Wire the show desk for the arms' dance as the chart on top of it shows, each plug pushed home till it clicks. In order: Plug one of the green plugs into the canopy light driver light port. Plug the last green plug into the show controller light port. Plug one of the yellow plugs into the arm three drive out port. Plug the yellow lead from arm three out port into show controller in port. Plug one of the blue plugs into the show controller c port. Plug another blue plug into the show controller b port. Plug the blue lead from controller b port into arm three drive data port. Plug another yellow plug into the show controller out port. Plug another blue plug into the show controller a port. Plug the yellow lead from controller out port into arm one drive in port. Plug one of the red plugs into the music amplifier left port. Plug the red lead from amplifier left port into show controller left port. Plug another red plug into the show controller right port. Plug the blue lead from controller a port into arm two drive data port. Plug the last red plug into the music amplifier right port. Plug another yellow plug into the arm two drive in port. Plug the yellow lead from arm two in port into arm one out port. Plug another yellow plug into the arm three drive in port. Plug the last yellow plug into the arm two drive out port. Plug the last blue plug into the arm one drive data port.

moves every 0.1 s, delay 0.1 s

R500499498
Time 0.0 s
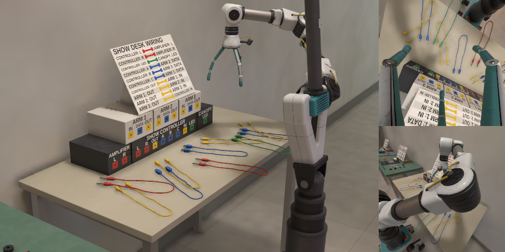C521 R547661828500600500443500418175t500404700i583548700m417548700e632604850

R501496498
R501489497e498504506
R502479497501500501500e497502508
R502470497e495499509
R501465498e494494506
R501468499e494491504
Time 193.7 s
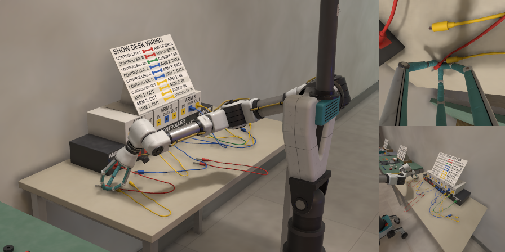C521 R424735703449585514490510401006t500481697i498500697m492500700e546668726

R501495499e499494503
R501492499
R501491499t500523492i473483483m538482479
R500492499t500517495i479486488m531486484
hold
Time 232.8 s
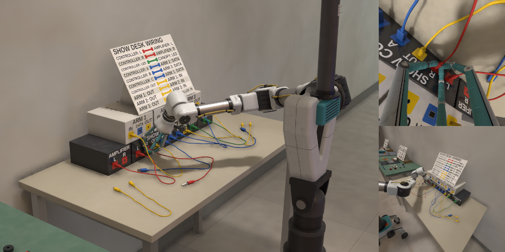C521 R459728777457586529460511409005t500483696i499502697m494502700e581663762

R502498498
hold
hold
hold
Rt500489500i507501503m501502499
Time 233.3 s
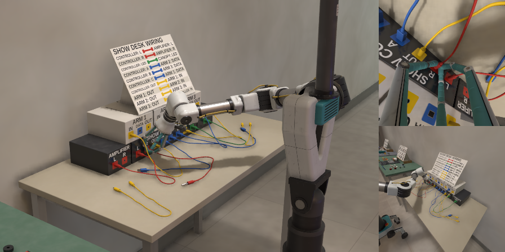C521 R459728777456585529461511409005t500483697i498502697m493501700e582664762

hold
Rt500489500m502502499
Rt500488501
Rt500494501i502499500
Rt500499501i502498499
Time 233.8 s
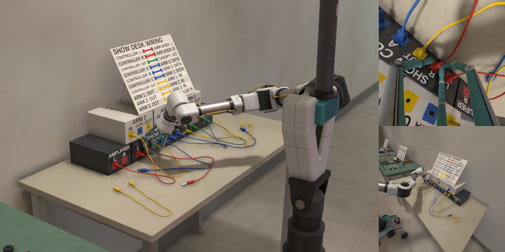C521 R459728777456585529461511409020t500465697i505504700m493503700e582663762

Ri502497499
Ri501496499
hold
Ri500496500
Ri499496500
Ri498496500
hold
Ri498497500
R503496497i498498499e501496502
R506491493i498499498
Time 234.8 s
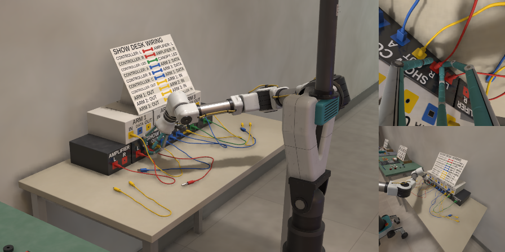C521 R459728777456585529461511409018t500467698i506502700m494503700e583663763

R511483488i498500497
R517476483499498498500i498499497
R521469478498495496500t500499501i500500499
R525464475496490492500i501501501
R528463471495487489500t500498501
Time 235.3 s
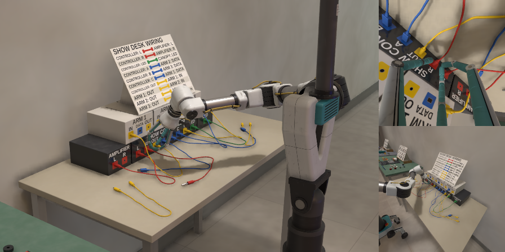C521 R466719770458587526465511407018t500466699i505503698m494503700e587659766

R531467469494485487500i500501501
R532476467494483486500
R533486466493483485500
R533497464493483485500
R533506464493483485500e503493503
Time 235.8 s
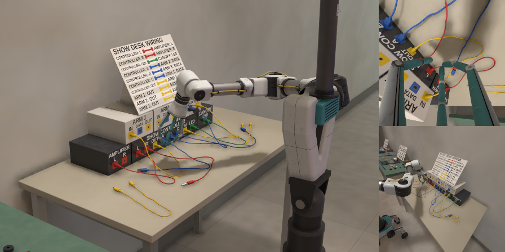C521 R480711757471595510489507401020t500465699i506503699m494503700e590651769

R529516469494485487500e502498501
R522526477495487489500
R513529486496490491500
R506529492497493494500
R502520497
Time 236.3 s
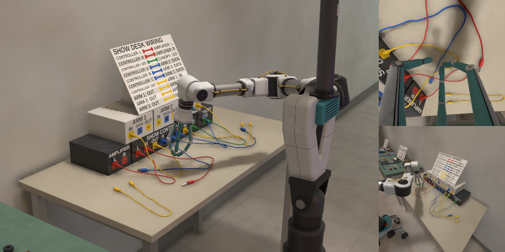C521 R490721747485599500507501400020t500465699i506503699m494503700e590652769

R500511498
hold
hold
hold
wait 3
R496503498500501497500
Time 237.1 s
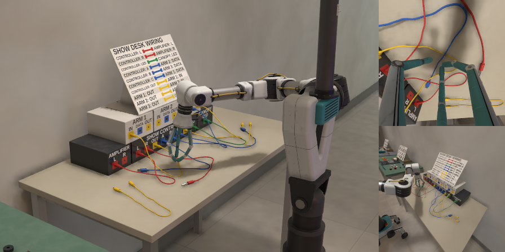C521 R490724747486599499508500400020t500465699i506503699m494503700e590654768

R493507496500502495500
R492514496501503493500
R494518497501504492500
R497520499
R498518499
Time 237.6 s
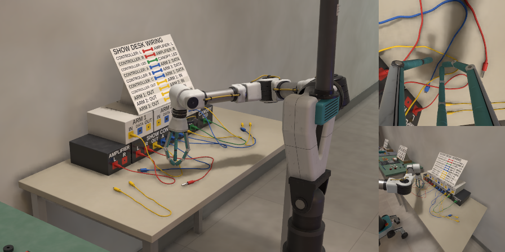C521 R488729746494600500505500400020t500465699i506503699m494503700e582655765

R500514501500501499500
R500509502
hold
hold
hold
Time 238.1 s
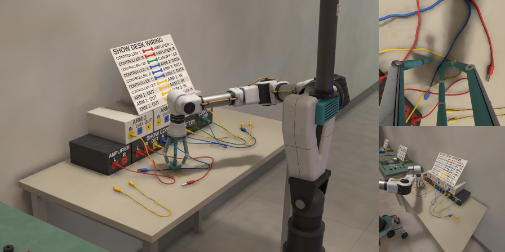C521 R487734748495600500504500400020t500465699i506503699m494503700e582657764

hold
Rt500507502i497498498m503498498
hold
Rt500509501i497499499
Rt500511500
Rt500511500
Rt500512499
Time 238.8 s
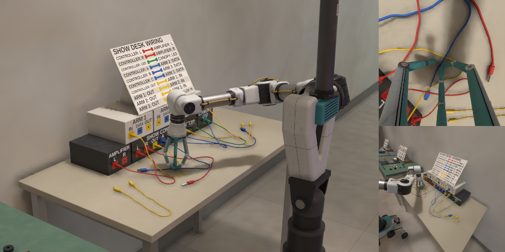C521 R488734748495600500504500400010t500477701i505502698m495502699e582657764

Rt500512498
Rt500513498
hold
Rt500506498
Rt500504498
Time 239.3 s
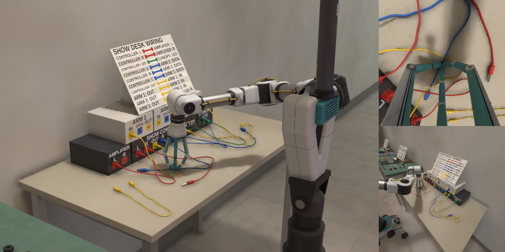C521 R488734748495600500504500400001t500492700i505504699m495504699e582657764

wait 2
R502495499
R506492499
R513491500500499501500
R520494501500498502500
R526496502500498503500
